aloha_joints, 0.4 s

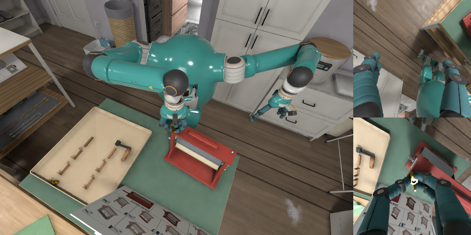R joints 130 39 -72 88 113 -99 -27, 440 21 236, -1 0 -100, -30 95 0, 4, tips 0 -10 144, 12 10 145, -12 13 146. L joints 113 137 -73 136 -62 98 -38, 240 420 182, 0 0 -100, 42 -91 0, 126, tips 0 75 145, 12 -74 147, -12 -74 147. Torso joints 426. Base. Camera 777 82 782, -58 -9 -81, -21 98 5
[1.981, 2.390, -1.281, 2.374, -1.078, 1.709, -0.666, 1.00, 0.000, 0.075, 0.145, 0.012, -0.074, 0.147, -0.012, -0.074, 0.147, 2.273, 0.681, -1.258, 1.531, 1.974, -1.734, -0.479, 0.03, 0.000, -0.010, 0.144, 0.012, 0.010, 0.145, -0.012, 0.013, 0.146, 0.426, 0.000, 0.000, 0.000]

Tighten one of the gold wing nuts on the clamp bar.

[1.981, 2.390, -1.280, 2.373, -1.077, 1.710, -0.666, 1.00, 0.000, 0.075, 0.145, 0.012, -0.074, 0.147, -0.012, -0.074, 0.147, 2.319, 0.692, -1.322, 1.533, 2.013, -1.695, -0.001, 0.00, 0.000, 0.017, 0.127, 0.012, -0.009, 0.135, -0.012, -0.010, 0.135, 0.426, 0.000, 0.000, 0.000]
